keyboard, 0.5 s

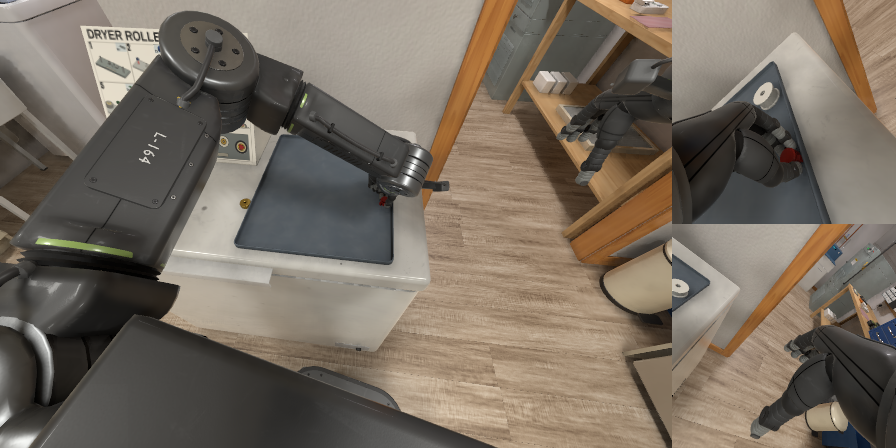R 336 226 287, 0 100 0, 30 0 95, 81, tips 13 -10 103, 18 89 104, 3 89 105, -11 90 102, -24 88 86. L 120 451 406, 0 100 0, 5 0 -100, 13, tips 13 -23 104, 19 -48 105, 4 -49 106, -8 -34 52, -17 -33 48. Base. Camera 1318, 0 81 59, 100 0 0

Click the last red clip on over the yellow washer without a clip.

L> a6 r22 x13 thumb -2 6 2 index 1 -2 0 middle 1 -2 1 ring 0 0 -3 little 0 0 -2
